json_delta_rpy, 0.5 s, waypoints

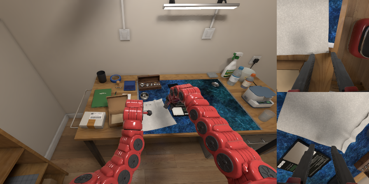R 726 -244 827, 33 1 -94, 74 62 27, 40. L 581 -7 790, 4 -1 -100, -97 -23 -3, 39. Camera 167 -5 1506, 73 -3 -69, -4 -100 0

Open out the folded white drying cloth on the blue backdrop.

{"right": {"position": {"x": -96.0, "y": -42.9, "z": -33.8}, "rotation": {"roll": -0.7, "pitch": 19.3, "yaw": 18.5}}, "left": {"position": {"x": 0.0, "y": -0.7, "z": -0.3}, "rotation": {"roll": 0.0, "pitch": 0.0, "yaw": -0.1}}}
